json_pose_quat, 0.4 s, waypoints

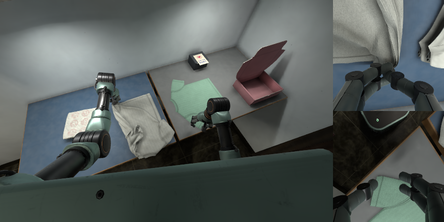R 394 -226 843, 6 11 -99, 41 90 13, 35, tips 0 -27 145, 12 26 147, -12 26 147. L 619 282 841, 15 22 -96, -30 94 16, 0, tips 0 -1 141, 12 -1 144, -12 -1 143. Base. Camera 119 -7 1540, 49 -5 -87, -11 -99 0
{"right": {"position": [0.394, -0.226, 0.843], "rotation": [0.017, 0.211, 0.975, 0.061], "gripper": 0.035, "thumb": [0.000, -0.027, 0.145], "index": [0.012, 0.026, 0.147], "middle": [-0.012, 0.026, 0.147]}, "left": {"position": [0.619, 0.282, 0.841], "rotation": [0.093, -0.144, 0.980, 0.098], "gripper": 0.000, "thumb": [0.000, -0.001, 0.141], "index": [0.012, -0.001, 0.144], "middle": [-0.012, -0.001, 0.143]}, "base": [0.000, 0.000, 0.000]}

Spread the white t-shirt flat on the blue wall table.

{"left": {"position": [0.625, 0.257, 0.835], "rotation": [0.125, -0.134, 0.972, 0.144], "thumb": [0.000, -0.014, 0.131], "index": [0.012, 0.012, 0.137], "middle": [-0.012, 0.011, 0.137]}}
